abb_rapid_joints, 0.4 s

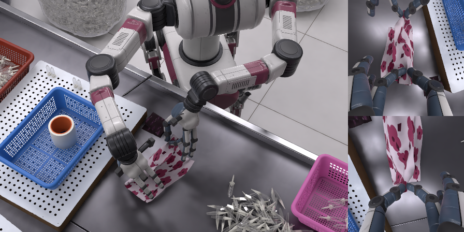R joints 134 44 93 51 -81 -104 -24, 759 -409 105, -7 16 -98, 83 55 2, 0, tips 0 -10 144, 23 80 144, 0 8 147, -23 78 145. L joints 129 -12 99 67 84 67 -66, 659 -278 113, 19 -50 -85, -84 -53 12, 0, tips 0 11 145, 23 -78 145, 0 -6 146, -23 -78 145. Torso joints 24. Camera 1616 -485 1647, -56 13 -82, 23 97 0
T_ROB_R: MoveAbsJ [134.1,43.7,92.9,51.1,-81.0,-103.5,-24.2], vmax, fine, tool0;
T_ROB_R: g_MoveTo 0.1;
T_ROB_R: Set_thumb [0.0,-9.9,144.2];
T_ROB_R: Set_index [23.0,79.6,144.5];
T_ROB_R: Set_middle [0.0,7.8,146.9];
T_ROB_R: Set_ring [-23.0,78.2,145.2];
T_ROB_L: MoveAbsJ [129.4,-12.1,98.9,66.8,84.4,67.1,-65.8], vmax, fine, tool0;
T_ROB_L: g_MoveTo 0.0;
T_ROB_L: Set_thumb [0.0,11.4,144.9];
T_ROB_L: Set_index [23.0,-77.8,144.9];
T_ROB_L: Set_middle [0.0,-6.2,146.3];
T_ROB_L: Set_ring [-23.0,-77.7,144.8];
Set_torso [24.0];

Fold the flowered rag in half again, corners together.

T_ROB_R: MoveAbsJ [138.0,50.3,90.4,57.9,-78.5,-105.3,-22.8], vmax, fine, tool0;
T_ROB_R: g_MoveTo 0.0;
T_ROB_R: Set_thumb [0.0,1.3,139.2];
T_ROB_R: Set_index [23.0,77.6,145.5];
T_ROB_R: Set_middle [0.0,-13.3,136.1];
T_ROB_R: Set_ring [-23.0,77.8,145.4];
T_ROB_L: MoveAbsJ [128.8,-12.7,102.9,65.7,88.6,66.6,-70.8], vmax, fine, tool0;
T_ROB_L: Set_thumb [0.0,-1.3,139.2];
T_ROB_L: Set_index [23.0,-77.7,144.9];
T_ROB_L: Set_middle [0.0,12.5,136.6];
T_ROB_L: Set_ring [-23.0,-77.4,144.6];
